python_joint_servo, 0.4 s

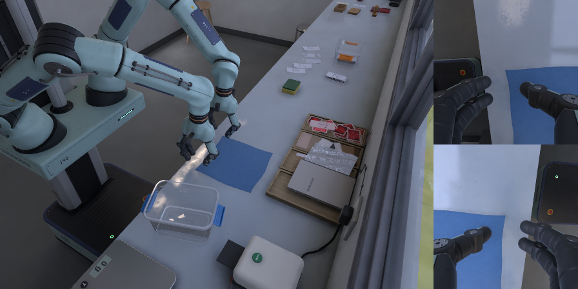R joints -21 57 13 82 -50 70 -150, 583 71 48, -7 0 -100, -100 0 7, 44, tips 0 -34 176, 15 32 178, -15 32 178. L joints -25 42 -35 101 -10 53 161, 579 242 49, -7 0 -100, 100 0 -7, 44, tips 0 34 177, 15 -32 178, -15 -32 178. Torso joints 461. Camera 1009 -528 773, -37 64 -67, 87 50 0
right.servo_j([-0.365, 0.995, 0.223, 1.434, -0.873, 1.225, -2.611])
right.gripper.move(0.044)
right.move_thumb(0.000, -0.034, 0.176)
right.move_index(0.015, 0.032, 0.178)
right.move_middle(-0.015, 0.032, 0.178)
left.servo_j([-0.444, 0.737, -0.618, 1.763, -0.181, 0.929, 2.811])
left.gripper.move(0.044)
left.move_thumb(0.000, 0.034, 0.177)
left.move_index(0.015, -0.032, 0.178)
left.move_middle(-0.015, -0.032, 0.178)
torso.move(0.461)

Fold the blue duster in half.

right.servo_j([-0.358, 1.027, 0.218, 1.442, -0.875, 1.177, -2.582])
left.servo_j([-0.462, 0.797, -0.673, 1.772, -0.072, 0.876, 2.747])
left.move_thumb(0.000, 0.035, 0.177)
left.move_index(0.015, -0.033, 0.178)
left.move_middle(-0.015, -0.033, 0.178)
